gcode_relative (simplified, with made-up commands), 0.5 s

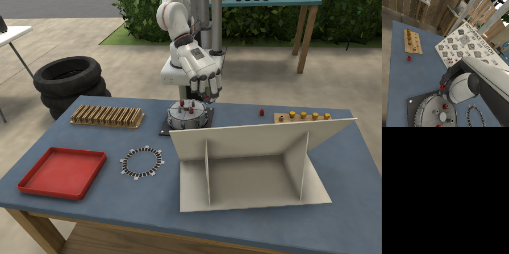R 532 188 129, -1 1 -100, 67 75 0, 8, tips 22 53 176, 33 84 178, 9 81 177, -15 61 79, -31 59 72. Base. Camera 1304 315 636, -75 -19 -64, -19 98 -7

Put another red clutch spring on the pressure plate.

G91 G1 X13.7 Y-93.7 Z1.3 A0.1 B-0.3 C-3.0 S0.0
